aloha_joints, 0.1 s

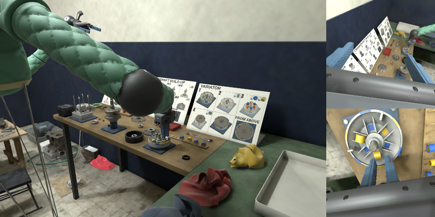R joints 24 62 -49 107 -121 77 -55, 619 -438 74, 0 1 -100, 100 4 0, 18. L joints 31 40 2 111 -79 78 -41, 745 321 600, 35 -89 -30, -94 -33 -13, 110. Torso joints 884. Base. Camera -144 -1101 534, 71 63 -30, 66 -75 -1
[0.536, 0.702, 0.028, 1.945, -1.386, 1.363, -0.709, 1.00, 0.425, 1.083, -0.863, 1.861, -2.118, 1.353, -0.960, 0.16, 0.884, 0.000, 0.000, 0.000]

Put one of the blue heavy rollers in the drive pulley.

[0.535, 0.702, 0.028, 1.946, -1.386, 1.363, -0.709, 1.00, 0.505, 1.031, -0.895, 1.843, -2.212, 1.484, -0.919, 0.25, 0.884, 0.000, 0.000, 0.000]
